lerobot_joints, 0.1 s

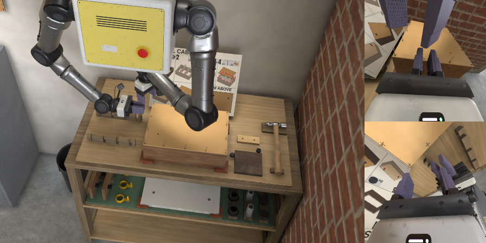R joints -17 10 -51 122 -7 -103 -6, 157 -28 217, 0 0 -100, -83 56 -1, 60. L joints 24 30 -114 86 33 41 166, 128 -9 166, 0 -100 0, -100 0 0, 14. Torso joints 611. Base. Camera -1106 -267 1416, 69 4 -73, 11 -99 5
{"right_j1.pos": -17.0, "right_j2.pos": 10.2, "right_j3.pos": -50.9, "right_j4.pos": 121.6, "right_j5.pos": -7.4, "right_j6.pos": -102.9, "right_j7.pos": -6.3, "right_grip.pos": 63, "left_j1.pos": 24.5, "left_j2.pos": 29.6, "left_j3.pos": -114.1, "left_j4.pos": 86.1, "left_j5.pos": 32.5, "left_j6.pos": 40.6, "left_j7.pos": 166.3, "left_grip.pos": 15, "t1.pos": 611.4, "forward.pos": 0.0, "left.pos": 0.0, "turn_left.pos": 0.0}

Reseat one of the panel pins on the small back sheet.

{"right_j1.pos": -14.5, "right_j2.pos": 11.3, "right_j3.pos": -53.4, "right_j4.pos": 120.9, "right_j5.pos": -5.3, "right_j6.pos": -103.0, "right_j7.pos": -11.6, "right_grip.pos": 63, "left_j1.pos": 24.5, "left_j2.pos": 29.6, "left_j3.pos": -114.1, "left_j4.pos": 86.1, "left_j5.pos": 32.5, "left_j6.pos": 40.6, "left_j7.pos": 166.4, "left_grip.pos": 15, "t1.pos": 611.4, "forward.pos": 0.0, "left.pos": 0.1, "turn_left.pos": 0.0}
